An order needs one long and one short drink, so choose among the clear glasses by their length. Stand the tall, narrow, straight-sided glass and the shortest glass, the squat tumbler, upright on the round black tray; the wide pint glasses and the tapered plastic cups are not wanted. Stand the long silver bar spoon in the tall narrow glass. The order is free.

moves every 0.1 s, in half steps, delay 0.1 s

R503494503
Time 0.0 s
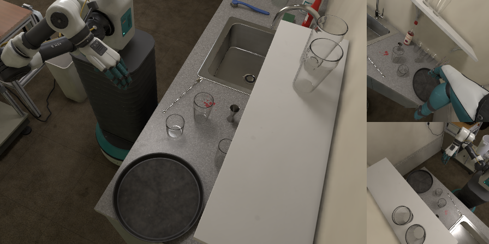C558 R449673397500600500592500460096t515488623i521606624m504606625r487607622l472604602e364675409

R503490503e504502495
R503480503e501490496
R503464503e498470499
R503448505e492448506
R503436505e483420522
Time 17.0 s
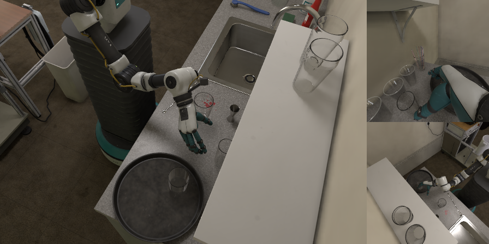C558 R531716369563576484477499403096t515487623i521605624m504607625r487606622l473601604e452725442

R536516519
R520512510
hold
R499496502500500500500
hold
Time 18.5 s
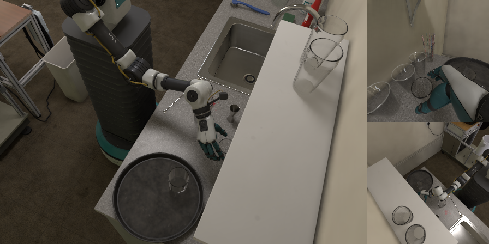C558 R547737369562578487479500402085t516499626i521599626m504600625r487601622l472600605e459721446

R513518500t499494499i500502500
R506510502i500501500
hold
hold
R499496504t500504500i500495500m500494500r500495500l501495502
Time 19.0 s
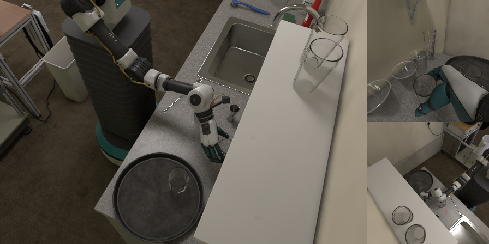C558 R549740369562577487479500402092t515493625i521600626m504600625r487601622l472600605e460721446

Rt500511500i500489500m500488500r500489500l501490504
Ri500489500m500488500r500489500l500489504
Rt500509500i500491500m500488500r500489500l499487501
Rt500510500i500490500m500488500r500489500l499491500
Rt500510500i500490500m500488500r500489500l500494499
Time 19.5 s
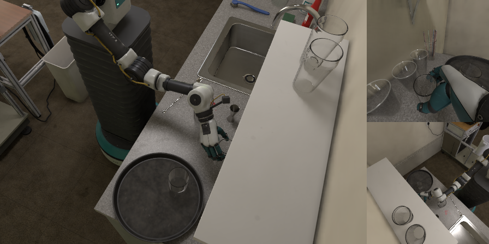C558 R549740369562577487479500402063t515507625i521585626m504584626r487585622l473580610e460721446

Rt500509500i500490500m500502500r500489500
Rt500501500i500501500m500499500r500497500l500501500
Rt501510500i500498500m500497499
Rt501517499i500493499m500493499
Rt501518498i500490499
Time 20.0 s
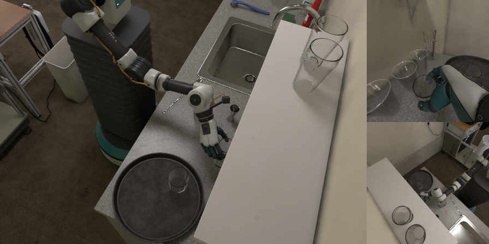C558 R549740369562577487479500402058t515510625i521583626m504582626r487578622l472580610e460721446

Rt501519497i499488498m500492498r500498500l500498500
Rt501519497i499487498m500490498r500497500l500497500
hold
Ri500488499
hold
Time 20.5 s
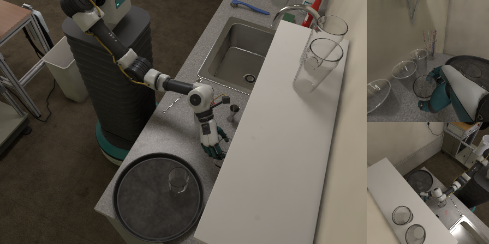C558 R549740369562577487479500402057t515510624i521582625m503581625r487576622l472577610e460721446

R499486502
R499468502
R492442498500502500500
R481418492500506500500
R462406481500510500500
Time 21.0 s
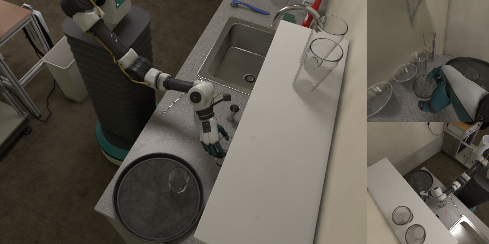C558 R548732368561578486478500403057t515510624i521582625m503581625r487576622l472577610e461719445

R443408467500516500500
R427418452498520499500
R421424444498524499500
R417432441500524500500
R416436438500524500500
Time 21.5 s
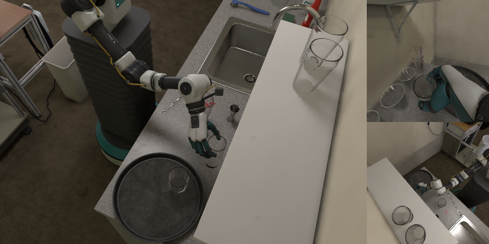C558 R532714356559577476462500407057t515510624i521582625m503581625r487576622l472577610e458716435

R412446437500524500500
R410454436500524500500
R406464437500524500500
R404474437500524500500
R402490436499524502500
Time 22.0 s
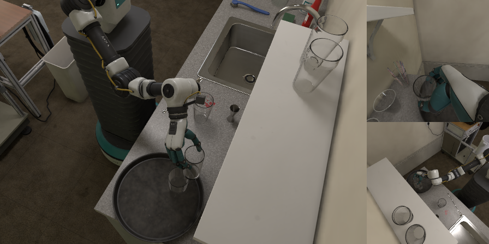C558 R511705339553577466445501416057t515510624i521582625m503581625r487576622l472577610e449713422

R400502437499524502500
R401518440500522500500
R402528442498522499500
R407540448498520499500
R413548456499518502500
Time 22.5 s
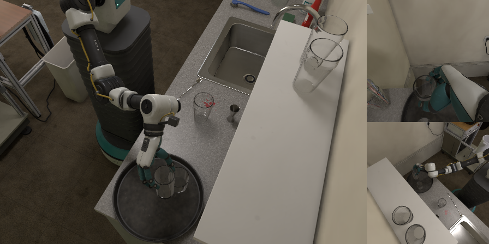C558 R488710323546577456431500428057t515510624i521582625m503581625r487576622l472577610e433713413

R421556463499514502500
R434558470500510500500
R450560479
R467562490
R484560497
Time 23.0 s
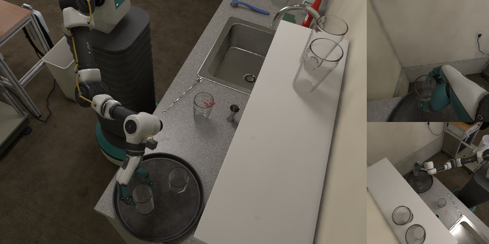C558 R474726315543578453426500433057t515510624i521582625m503581625r487576622l472577610e420715411

R493552502
R497540503
R499532504
R499520504
hold
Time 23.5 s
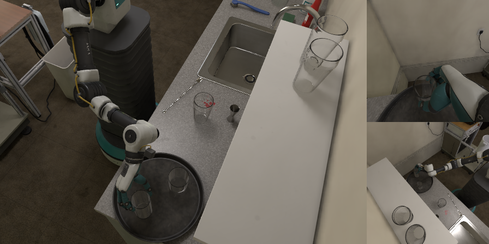C558 R473737315543578453426500433057t515510624i521582625m503581625r487576622l472577610e419718414

hold
R499494504500502500500
Rt500520498i499489499m501492499
hold
hold
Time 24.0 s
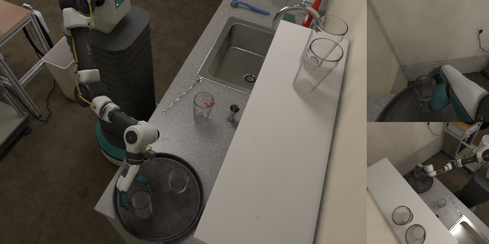C558 R473737315542578453425500433057t514510624i521582625m504582625r487576622l472577610e419718414

R499498504
R499502504
R497504503
R497504503t503520498
R499502504
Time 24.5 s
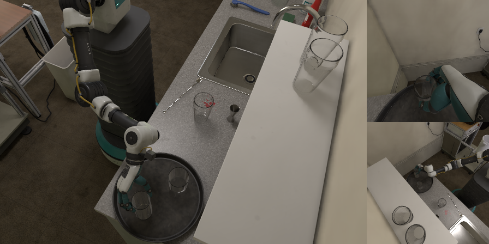C558 R473739315542578453425500433057t514510624i521582625m504582626r487576622l472577610e419718414

R499504504
R499494504
hold
hold
hold
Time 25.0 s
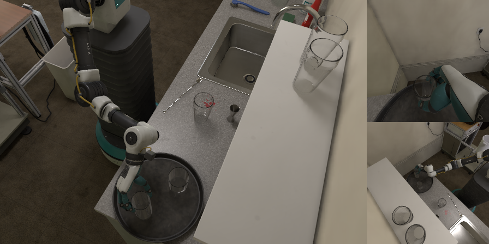C558 R473739315542578453425500433057t515510624i521582625m504581626r487576622l472577610e419718414

hold
hold
Rt500515499i500492500m501494499
Rt500505500i500497500m500498500
Rt500499500i500501500m500501500r500501500l500501500
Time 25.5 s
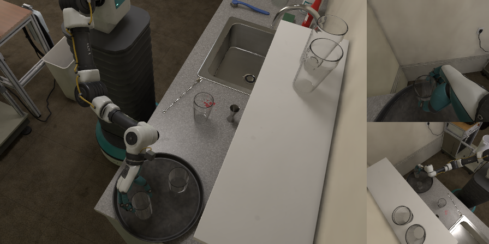C558 R473739315542578453425500433058t515509625i521582626m504582626r487576622l472577610e419718414

Rt500497500i500503500m500503500r500504500l500504500
Rt500495500i500505500m500505500r500506500l500505500
R499496504t500484499i500517499m500517499r500520500l500520496
Ri500515500m500516500r500521500l500520495
Rt500490500
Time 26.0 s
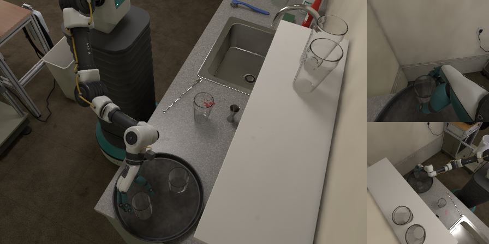C558 R473738315542577453425500433087t515495624i521598625m504597625r487594622l472596607e419718414

Rt500498500r500507499
hold
R501496502
hold
hold
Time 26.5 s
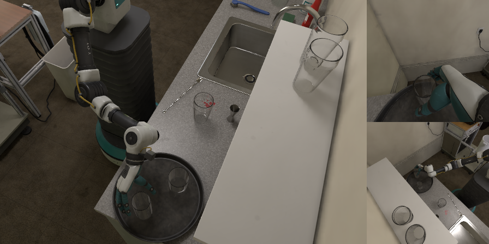C558 R473739315542578453425500433092t515493624i521601626m504600626r487601622l472600605e419718414

hold
R496478505
R496460507
R493436508
R493428508
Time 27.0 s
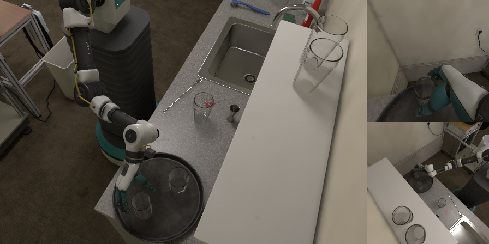C558 R473733316542578453425500433092t515493624i521601626m504600626r487601622l472600605e418717413

R495426509
R496438507499498502500
R498462506
hold
hold
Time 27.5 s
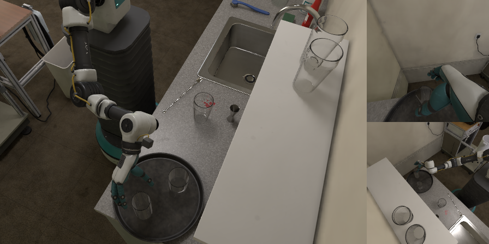C558 R472722317542578453426499433092t515493624i521601626m504600626r487601622l472600605e417714410

hold
Rm500499500
Rt500498500i498501499m500483497r500492500l500499501
Rt500497500i496503499m500458483r501465494l502480505
Rt500496499i495505498m502449461r502445472l506450495
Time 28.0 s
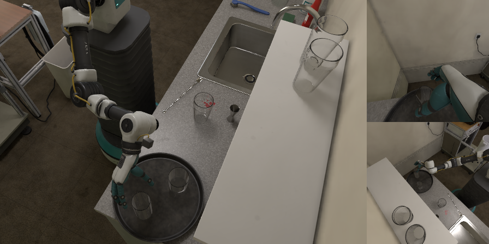C558 R472722317542578453426500433084t515491624i519602625m504580621r487588621l473595607e417714410

Rt500496499m502464455r503451449l507442469
Rm502485467r502475456l503462452
Ri499501500l501489465
Rr500500495l500501483
Rr500501495l501501494
